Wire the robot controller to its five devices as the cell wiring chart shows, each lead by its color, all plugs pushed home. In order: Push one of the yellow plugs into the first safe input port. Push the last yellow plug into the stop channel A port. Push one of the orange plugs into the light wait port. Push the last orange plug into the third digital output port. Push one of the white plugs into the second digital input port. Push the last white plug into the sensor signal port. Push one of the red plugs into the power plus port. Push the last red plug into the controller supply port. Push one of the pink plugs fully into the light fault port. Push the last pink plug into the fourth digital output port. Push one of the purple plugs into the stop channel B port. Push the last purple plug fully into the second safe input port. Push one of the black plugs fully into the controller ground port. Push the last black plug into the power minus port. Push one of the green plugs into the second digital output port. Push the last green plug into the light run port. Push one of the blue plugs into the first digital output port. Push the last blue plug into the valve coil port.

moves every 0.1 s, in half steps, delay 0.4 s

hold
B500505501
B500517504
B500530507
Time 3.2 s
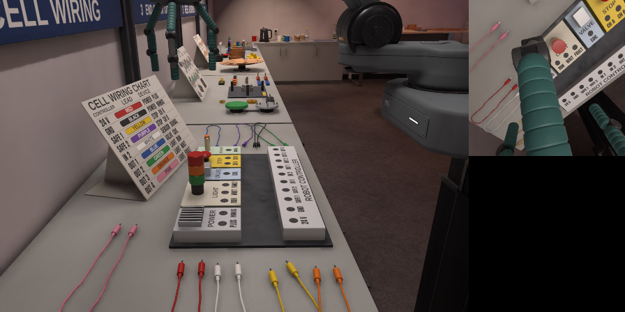C521 R469530444500600499502501600128e528448445

B500534508
B500525506
B500510503
hold
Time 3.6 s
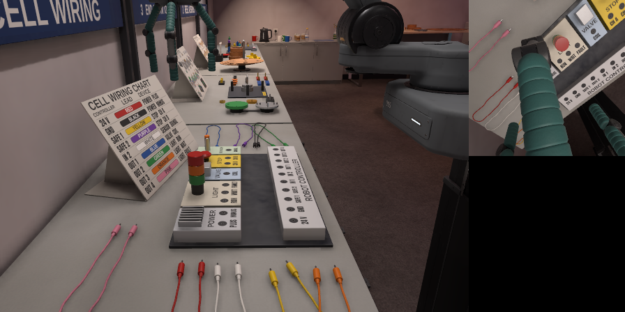C521 R469530439500600499502501600128e527448442

hold
hold
hold
hold
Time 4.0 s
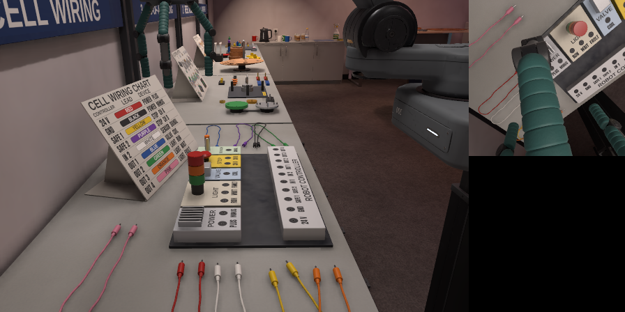C521 R469530426500600500500500600128e527448429

hold
R507500493500498498460
R518502479503494496460
R531506460505490493460
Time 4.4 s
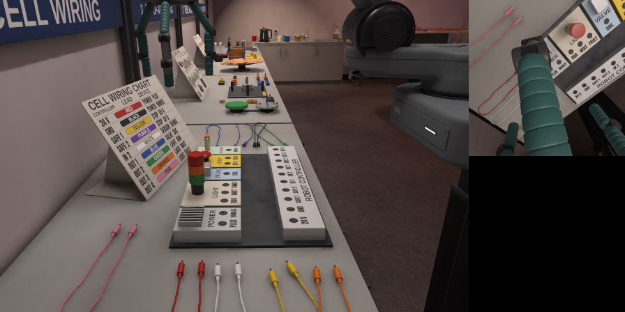C521 R469530427500600499500501600128e527448430

R541510450508486487460
R550520439509482483460
R556532432511478480460
R556540430513474480460
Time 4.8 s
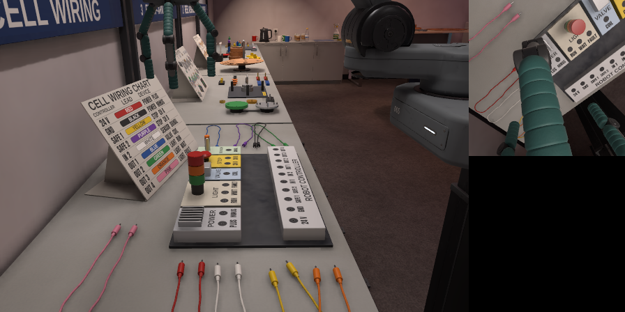C521 R471530424502600501497499600122e528448429

R554546432515472480460
R549550437515472482460
R544554442515472484460
R543556448516472486464
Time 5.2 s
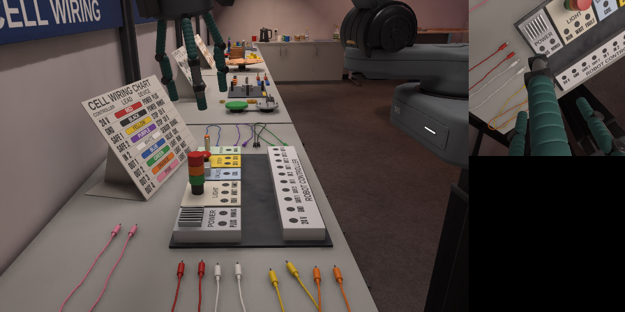C521 R483536410514599510481493598087e528448420

R540558452516472488500
R538560453516470490500
R538562455516470490500
R533562457513470492500
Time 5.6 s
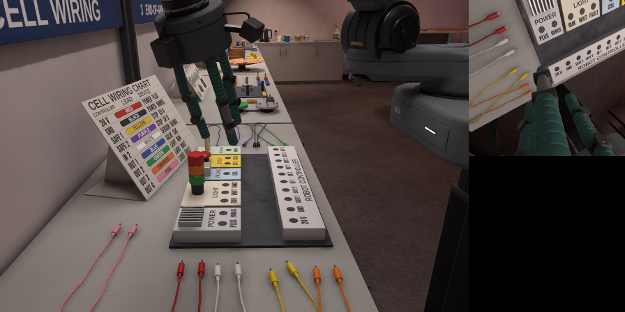C521 R493547397523594526459485590051e524452404

R531564460513468494500
R530566464513468496500
R530568466512468498500
R528572466511466498500
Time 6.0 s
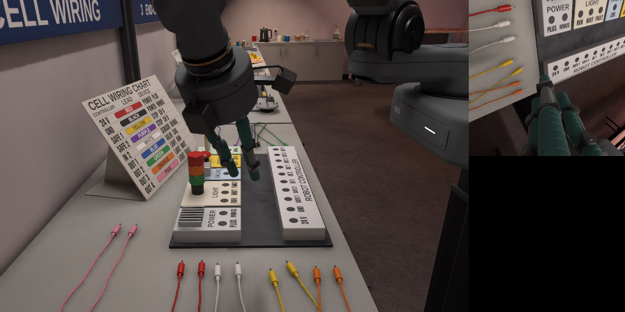C521 R502561387522587543439478576028e522459387

R527578468510466500500
R525584470508466501500
R523586473506468501500
R515580482504476503500
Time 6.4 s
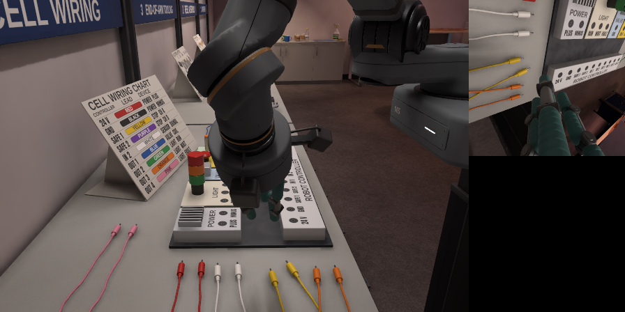C521 R509576379513581557421473556028e523469369

R510570489501486504500
R505550493498492502500
R503532496
R500516500498500502500
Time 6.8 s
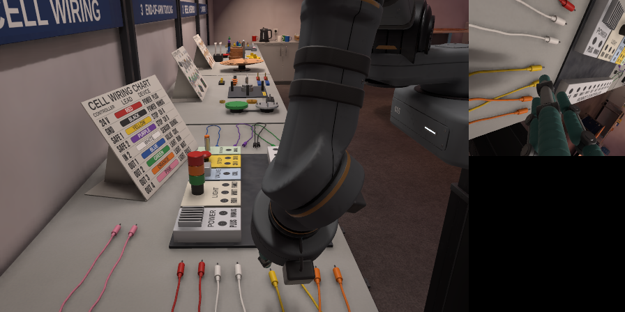C521 R514595373497577564410470533028e529484352

hold
hold
hold
R499504506502500500500
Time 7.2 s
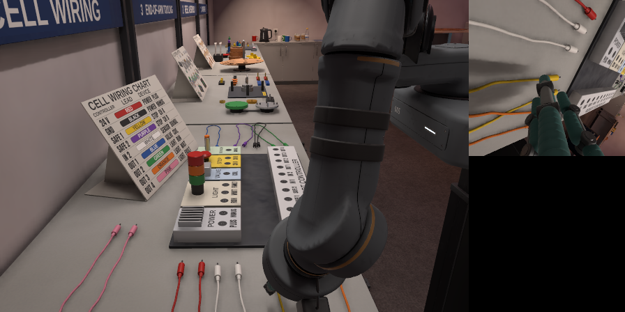C521 R515605372493576564409468528028e531494346

R498508514508500501500
R496512526514500502500
R495518534520500501500
R496522540524500502500
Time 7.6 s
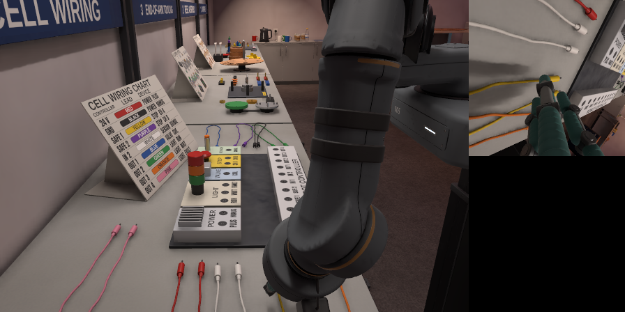C521 R515605372492576564410467528028e531495346

R496522540524500504500
R497516532518498503500
R498512522512498502500
R498512512506500501500
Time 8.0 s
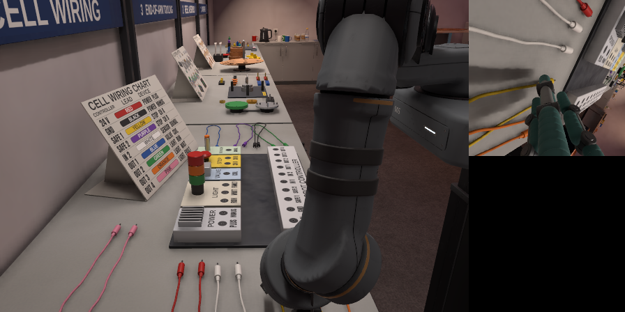C521 R514608379492568573410463524028e530502344

R499512504502500500500
R500514500
R498518502
R498518502
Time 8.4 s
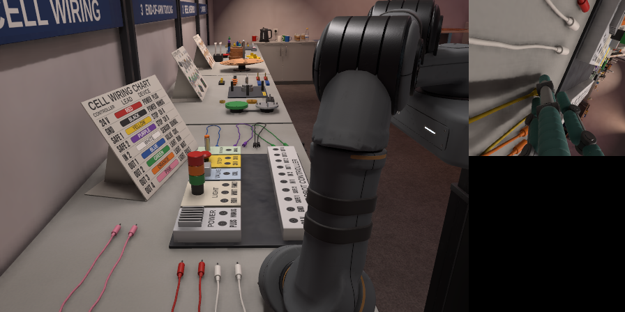C521 R513612385491558581411459519028e530513343

hold
hold
R500514500496498499490
R500510498496498499490
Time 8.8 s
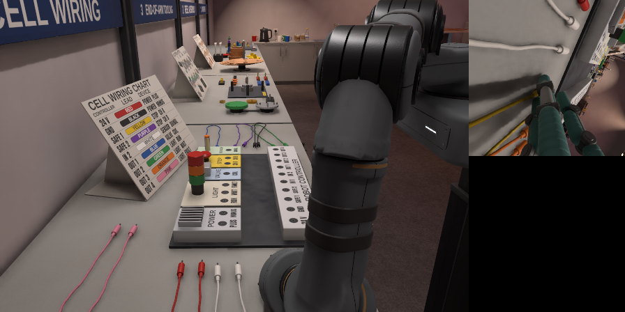C521 R514612385491556582411458519028e530515342

R500510498496500497490
R498508498498500500484
hold
R494504497498498500500
hold
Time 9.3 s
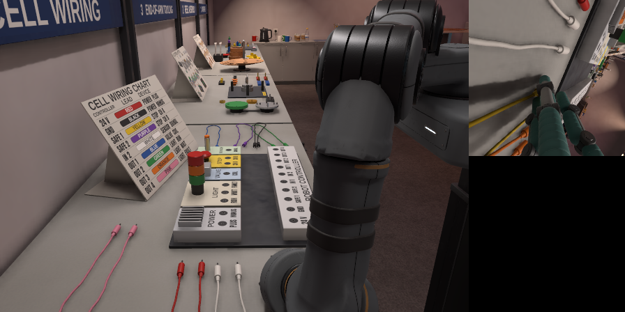C521 R514612385491557582411458519024e530515342

hold
hold
hold
hold
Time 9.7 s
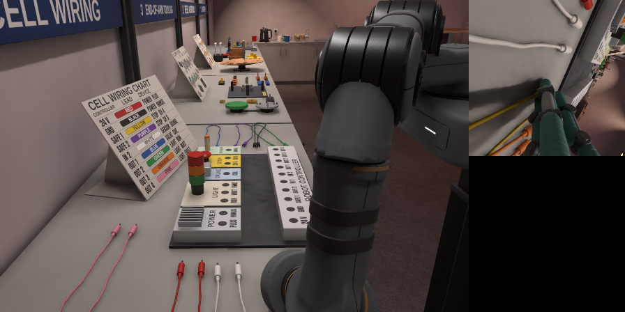C521 R514613385491557582411459519016e530515342

hold
R494494499496498501500
R492484501491496503500
R493464507489498504500
R492446511485498506500
R488430514476498508500
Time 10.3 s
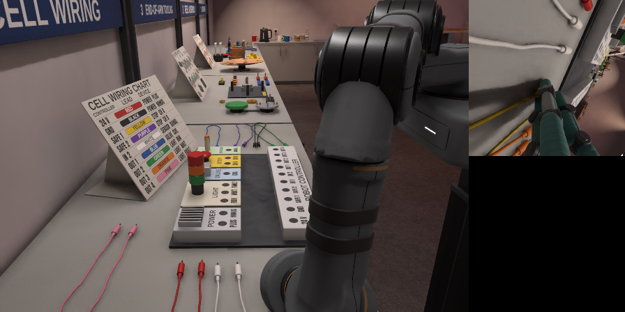C521 R514613385491557582411459519016e530515342

R485422520472496512500e512376575
R480424523470496511500
R476432522470496511500
R471442520470496511500
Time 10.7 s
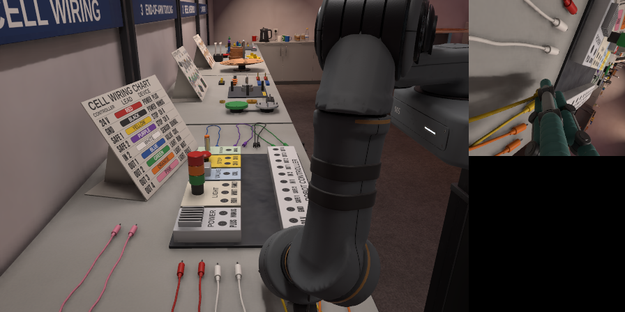C521 R512605386487564576412458520016e530502346

R467450519468496511500
R466456523466498509500
R467460527466498509500
R469464529466498509500
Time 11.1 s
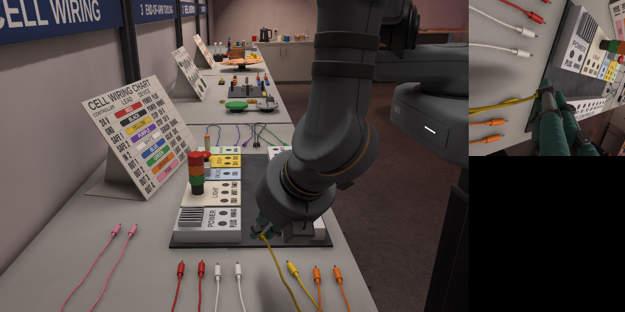C521 R508589390477579557415455527016e533475365

R475468532465498506500
R481472542463498502500
R489478553464498500500
R504484561464498498500
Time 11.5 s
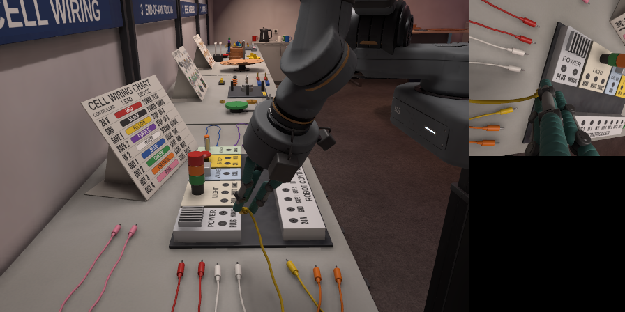C521 R500579395469589535417457537016e536459389

R518490564464498494500
R528494565463500492500
R534498566463500492500
R540500565463502492500
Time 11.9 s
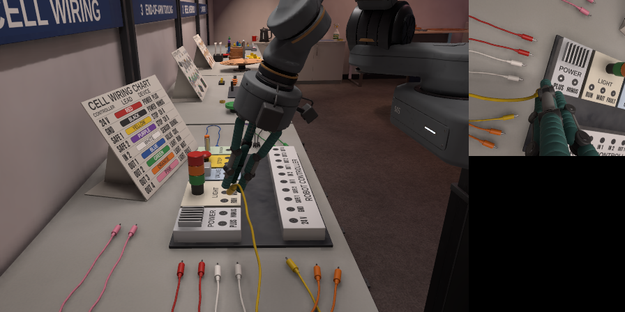C521 R495572404466594509418466546016e541451416

R546504564465506490500
R549508563467512491500
R549510559467516491500
R550512553469518489500
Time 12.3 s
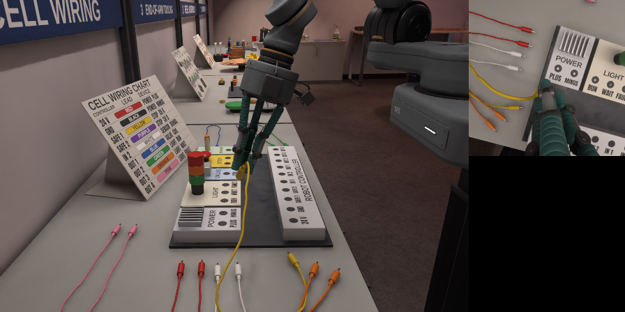C521 R501570419470594483417482553016e549449441

R549516548474522488500e517528568
R546522544478524486500
R542524541480526487500
R538536543482528485500
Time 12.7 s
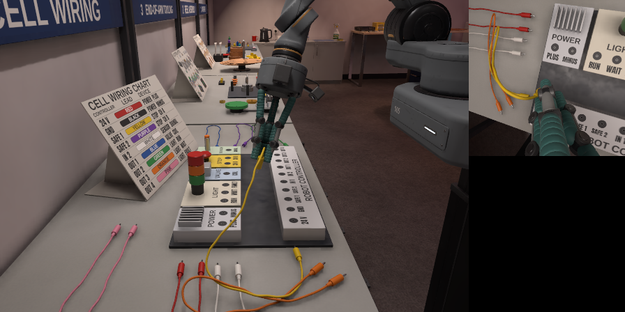C521 R511572432473588462421503561016e554452460

R534548542486526486500
R528556537494518489500
R523558530499510494500
R515548521503504496500
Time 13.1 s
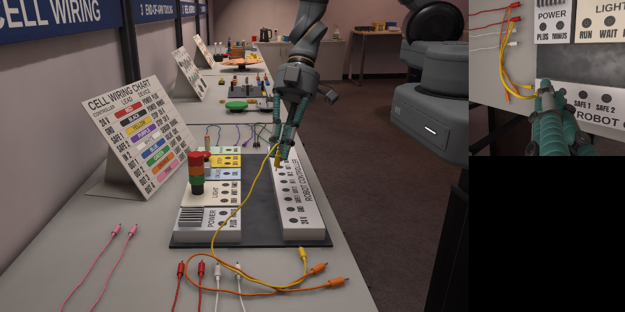C521 R522576443473583451435522573016e556458474

R508532511504500499500
R503516505
hold
hold
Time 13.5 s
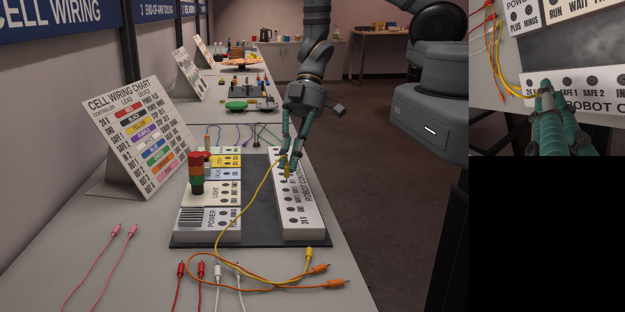C521 R528588451473581449448532579016e554469486

hold
hold
hold
hold
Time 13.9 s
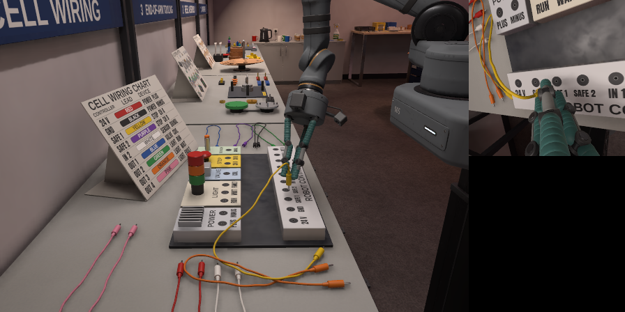C521 R530592452473582450448531579016e554473487

hold
R498518498498500502500
R499532496497500504500e479538515
R500528498
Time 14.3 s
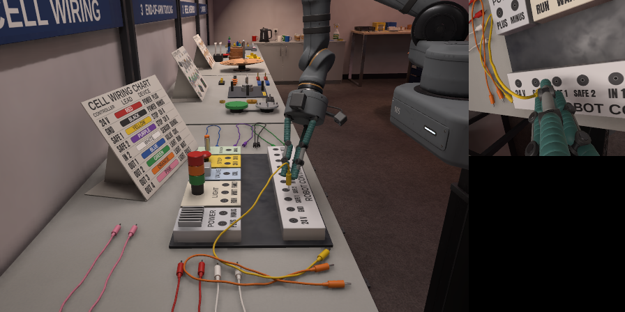C521 R529592452473582450448531579016e553473487

R500516500
R500510500
R500510500
R500510500e491512509
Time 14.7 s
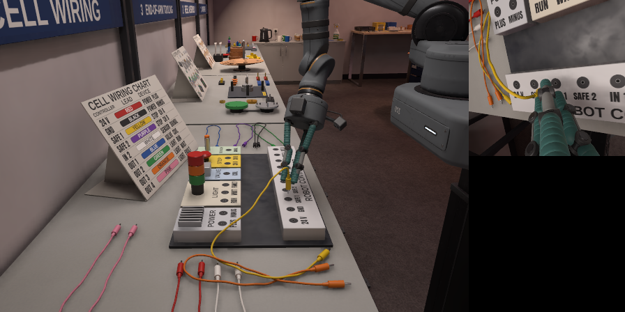C521 R529596452472581449447532579016e551477489

R500510500e484514510
R500508500e492508501
hold
hold
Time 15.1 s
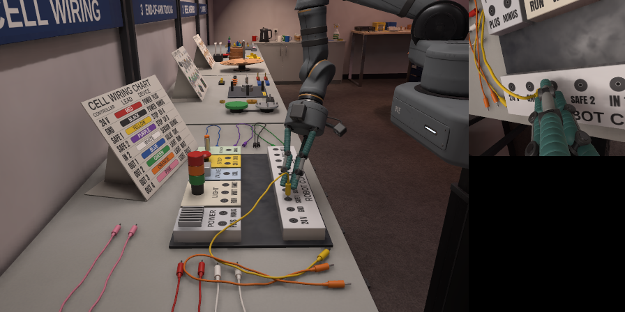C521 R529599451472581449447531579016e550480490

hold
R500502502505500495500
R500502502511500492500
R500502500515500492500
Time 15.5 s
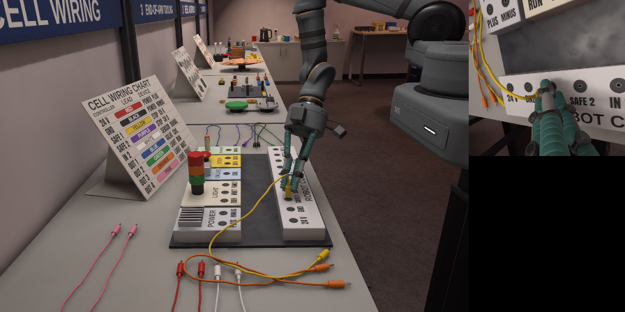C521 R529600451472581449447531579016e548481491

R500502500513500492500
R500506502
R502510502503500496500
R502514502
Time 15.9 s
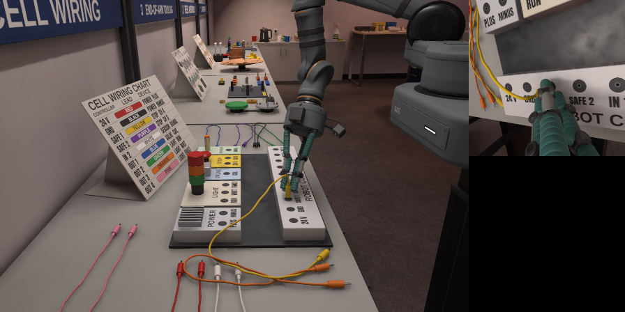C521 R529600452474584452448530580016e547479488

R502518502
R502520502
R502516502
hold
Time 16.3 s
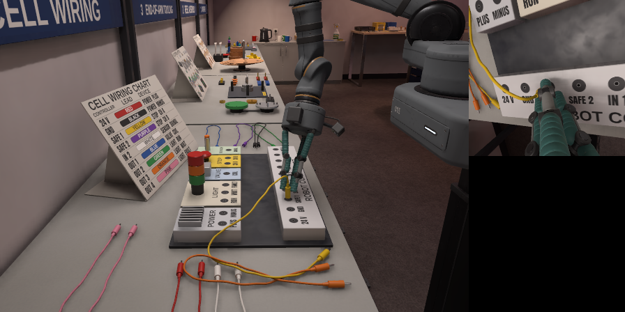C521 R529600451477587456448527581016e546477484

hold
R502504502505502497500
R502496502
hold
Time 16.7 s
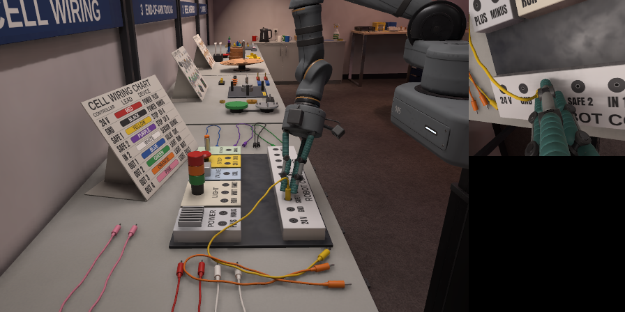C521 R529602451477587456448527581016e545479485

R502496502
hold
hold
R502496502500500500512
